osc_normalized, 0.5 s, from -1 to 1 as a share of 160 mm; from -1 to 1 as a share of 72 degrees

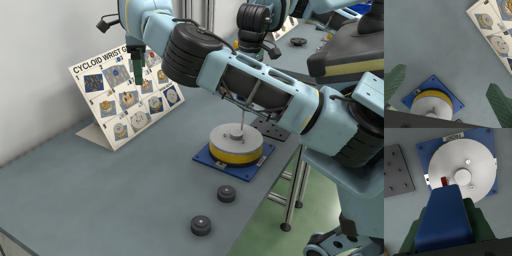R 388 -18 226, 2 0 -100, 0 100 0, 42. L 618 188 302, 0 0 -100, 60 -80 0, 110. Base. Camera 12 855 688, 46 -70 -54, -84 -54 0

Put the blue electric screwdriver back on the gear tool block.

[0.002, -0.004, 0.004, 0.000, 0.000, 0.000, 0.42, 0.000, 0.000, 0.000, 0.000, 0.000, 0.000, -0.99, 0.000, 0.000, 0.000]
